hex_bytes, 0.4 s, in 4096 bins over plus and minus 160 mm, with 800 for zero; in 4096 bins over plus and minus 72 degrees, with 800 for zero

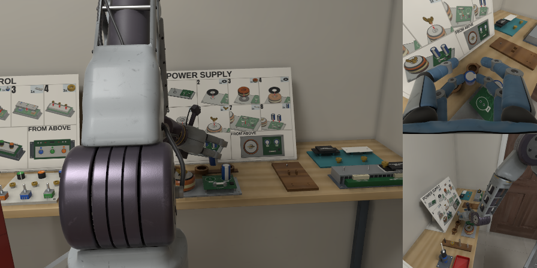R 24 386 1020, 58 49 65, 75 -1 -66, 40, tips 18 -28 147, 18 28 146, -18 17 146, -18 -17 146. Base. Camera 476, -1 32 95, 100 2 0

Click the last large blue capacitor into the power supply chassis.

79190570B5CB7F694CAF3800800800800800800800800800800800800800800800
